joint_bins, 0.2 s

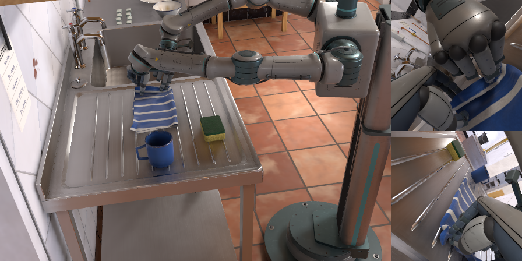R joints 111 -2 33 45 31 -64 -89, 669 69 914, 31 13 -94, -26 96 5, 0, tips 12 40 123, 22 49 119, 6 52 125, -8 28 64, -17 31 56. L joints 93 14 84 27 -29 -73 -52, 748 96 918, 21 -3 -98, -29 95 -9, 30, tips 15 -25 122, 23 -70 123, 7 -71 123, -9 -32 78, -18 -32 71. Torso joints 735. Camera 295 1423 1720, 16 -79 -59, -99 -15 -5

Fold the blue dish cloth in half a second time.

128 128 128 128 128 128 128 0 128 128 128 128 128 128 128 128 128 128 128 128 128 128 128 129 130 128 131 129 128 129 82 128 128 128 128 128 128 128 128 128 128 128 128 128 128 128 128
